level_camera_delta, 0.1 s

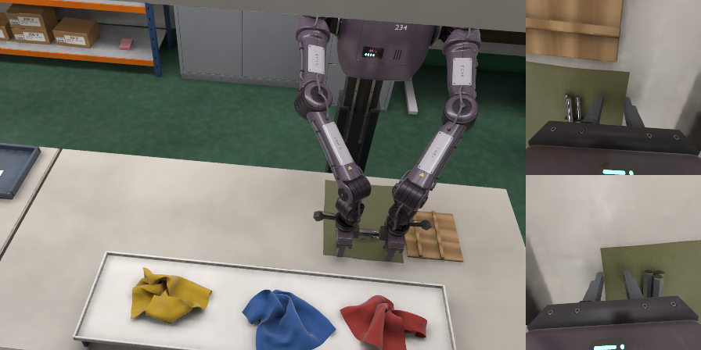R 291 1308 939, 0 100 0, 8 0 100, 36. L 446 1308 926, 0 100 0, -8 0 -100, 36. Base. Camera 2130, 2 72 69, 100 -3 0

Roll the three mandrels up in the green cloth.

R502507501500500500500 L500507503500500500500 B500500500
